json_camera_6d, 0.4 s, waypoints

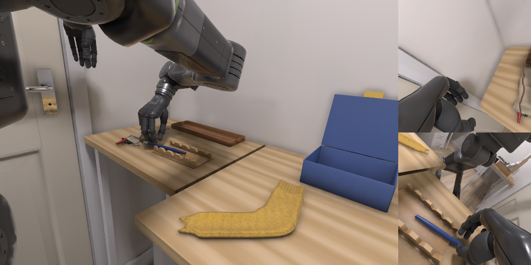R -137 18 716, -3 95 30, -52 24 -82, 16, tips 15 31 124, 24 62 125, 7 62 125, -10 40 66, -22 40 59. L -332 -211 673, -4 95 30, 27 30 -92, 40, tips 15 -19 124, 21 -74 125, 4 -75 125, -12 -75 122, -28 -77 109. Base. Camera 273, 3 -95 -30
{"right": {"position": [-0.137, 0.018, 0.716], "rotation": [0.856, 0.180, -0.484, -0.516, 0.244, -0.821], "gripper": 0.016, "thumb": [0.015, 0.031, 0.124], "index": [0.024, 0.062, 0.125], "middle": [0.007, 0.062, 0.125], "ring": [-0.010, 0.040, 0.066], "little": [-0.022, 0.040, 0.059]}, "left": {"position": [-0.332, -0.211, 0.673], "rotation": [0.963, -0.048, 0.265, 0.267, 0.300, -0.916], "gripper": 0.040, "thumb": [0.015, -0.019, 0.124], "index": [0.021, -0.074, 0.125], "middle": [0.004, -0.075, 0.125], "ring": [-0.012, -0.075, 0.122], "little": [-0.028, -0.077, 0.109]}, "base": [0.000, 0.000, 0.000]}

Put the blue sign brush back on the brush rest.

{"right": {"position": [-0.138, 0.036, 0.721], "rotation": [0.857, 0.180, -0.484, -0.515, 0.245, -0.821], "gripper": 0.016, "thumb": [0.015, 0.032, 0.124], "index": [0.024, 0.062, 0.125], "middle": [0.007, 0.062, 0.125], "ring": [-0.010, 0.040, 0.066], "little": [-0.021, 0.040, 0.059]}, "left": {"position": [-0.332, -0.211, 0.673], "rotation": [0.963, -0.048, 0.265, 0.267, 0.300, -0.916], "gripper": 0.040, "thumb": [0.015, -0.019, 0.124], "index": [0.021, -0.074, 0.125], "middle": [0.004, -0.074, 0.125], "ring": [-0.012, -0.075, 0.122], "little": [-0.028, -0.078, 0.109]}, "base": [0.000, 0.000, 0.000]}
